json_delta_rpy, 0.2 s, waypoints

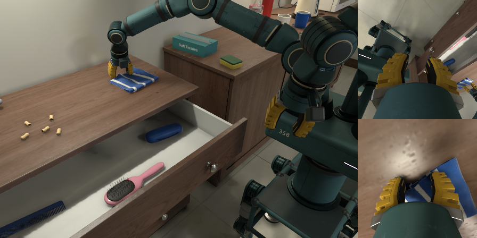R 347 -801 837, -9 -23 -97, -96 29 2, 50. L 419 -40 1008, 0 -15 -99, 48 -87 13, 37. Camera 917 136 1365, -57 -58 -59, -72 70 1

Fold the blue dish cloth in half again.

{"right": {"position": {"x": 4.5, "y": -1.0, "z": -6.1}, "rotation": {"roll": 0.4, "pitch": -0.5, "yaw": 0.0}, "grip": 0.69}, "left": {"position": {"x": 0.0, "y": -0.2, "z": -0.5}, "grip": 0.40}}
